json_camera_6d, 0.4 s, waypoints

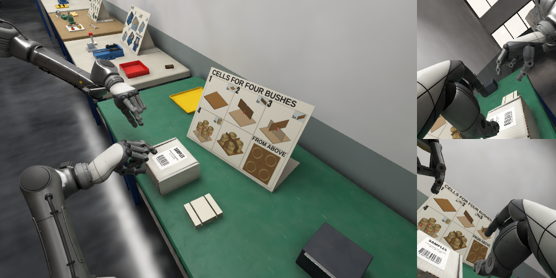R -174 61 659, 65 24 73, 54 -81 -21, 30, tips 13 19 134, 16 83 136, 7 47 80, -11 43 71. L -237 -54 772, 40 89 20, -57 7 82, 31, tips 13 -18 134, 16 -84 136, 7 -47 80, -11 -43 71. Base. Camera 624, 0 -78 -63
{"right": {"position": [-0.174, 0.061, 0.659], "rotation": [-0.541, -0.529, 0.653, 0.539, -0.815, -0.213], "gripper": 0.030, "thumb": [0.013, 0.019, 0.134], "index": [0.016, 0.083, 0.136], "middle": [0.007, 0.047, 0.080], "ring": [-0.011, 0.043, 0.071]}, "left": {"position": [-0.237, -0.054, 0.772], "rotation": [-0.719, 0.442, -0.536, -0.568, 0.070, 0.820], "gripper": 0.031, "thumb": [0.013, -0.018, 0.134], "index": [0.016, -0.084, 0.136], "middle": [0.007, -0.047, 0.080], "ring": [-0.011, -0.043, 0.071]}, "base": [0.000, 0.000, 0.000]}

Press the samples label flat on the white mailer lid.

{"right": {"position": [-0.173, 0.061, 0.659], "rotation": [-0.541, -0.529, 0.654, 0.540, -0.814, -0.213], "gripper": 0.031, "thumb": [0.013, 0.018, 0.134], "index": [0.016, 0.083, 0.136], "middle": [0.006, 0.047, 0.080], "ring": [-0.011, 0.043, 0.071]}, "left": {"position": [-0.250, -0.069, 0.774], "rotation": [-0.723, 0.435, -0.537, -0.567, 0.070, 0.821], "gripper": 0.031, "thumb": [0.014, -0.019, 0.134], "index": [0.016, -0.084, 0.136], "middle": [0.007, -0.047, 0.081], "ring": [-0.011, -0.043, 0.070]}, "base": [0.000, 0.000, 0.000]}
